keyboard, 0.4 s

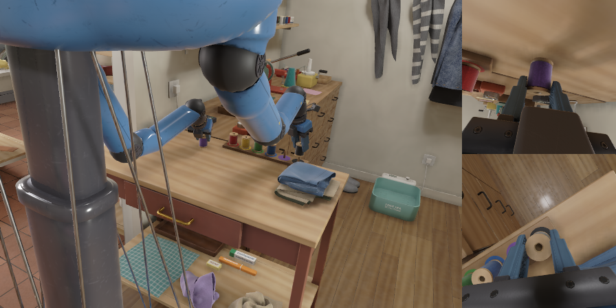R 307 517 1247, 28 93 24, 65 0 -76, 34. L -78 554 1366, 12 74 66, -99 0 17, 37. Base. Camera 1419, 3 42 91, 100 -7 0

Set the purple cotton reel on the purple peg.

R> f14 x6 L> d1 s1 x6
